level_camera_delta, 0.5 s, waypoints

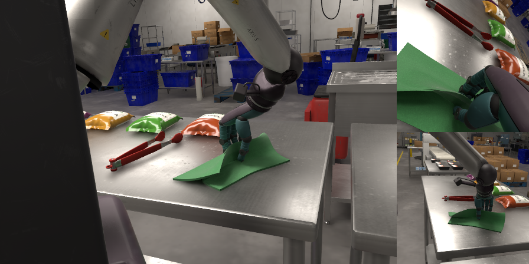R 70 269 729, 0 100 1, -70 -1 71, 11, tips 15 33 124, 21 59 125, 4 59 125, -13 57 122, -28 60 110. Camera 297, -2 27 96, 100 7 0

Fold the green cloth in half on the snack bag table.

R500500500500500500489t503527489i499482494m501488496r501494499l501493500
